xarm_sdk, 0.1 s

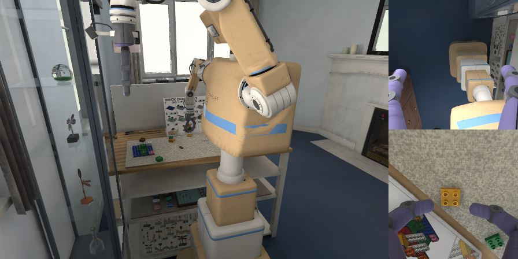R 31 -691 48, 0 0 -100, 71 71 0, 44, tips 0 -33 135, 0 28 130. L 397 182 545, 4 0 -100, 0 -100 0, 126, tips 0 75 146, 0 -74 147. Base. Camera 368 793 641, -22 -91 -35, -97 24 -1
right.set_servo_cartesian([30.8, -691.5, 48.0, 180.0, -0.1, 134.8])
right.set_gripper_position(296)
right.move_thumb(0.0, -32.8, 134.7)
right.move_index(0.0, 27.8, 130.3)
left.set_servo_cartesian([397.0, 182.2, 545.1, -180.0, -2.5, 0.0])
left.set_gripper_position(850)
left.move_thumb(0.0, 74.5, 146.0)
left.move_index(0.0, -74.1, 146.5)
base.move(0.0, 0.0, 0.0)

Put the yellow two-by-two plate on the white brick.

right.set_servo_cartesian([25.8, -693.1, 48.2, 180.0, -0.1, 134.3])
right.set_gripper_position(270)
right.move_thumb(0.0, -30.8, 132.7)
right.move_index(0.0, 23.8, 128.3)
left.set_servo_cartesian([396.8, 182.2, 545.3, -180.0, -2.5, 0.0])
